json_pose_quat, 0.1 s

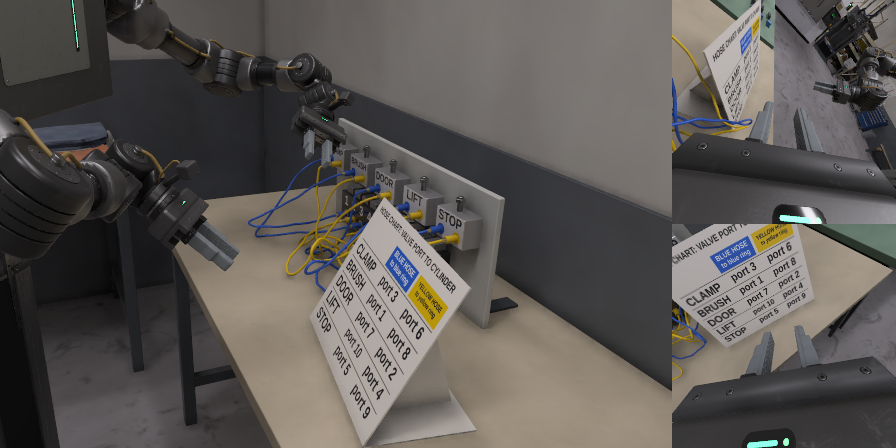R 465 -66 259, 76 12 -64, 16 -99 0, 30. L 511 297 330, 25 -90 -37, -76 -41 50, 30. Base. Camera 849 -918 687, -22 90 -37, 97 25 3
{"right": {"position": [0.465, -0.066, 0.259], "rotation": [0.033, -0.903, -0.071, -0.422], "gripper": 0.030}, "left": {"position": [0.511, 0.297, 0.330], "rotation": [0.454, 0.772, -0.295, 0.334], "gripper": 0.030}, "base": [0.000, 0.000, 0.000]}

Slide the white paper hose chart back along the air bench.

{"done": true}
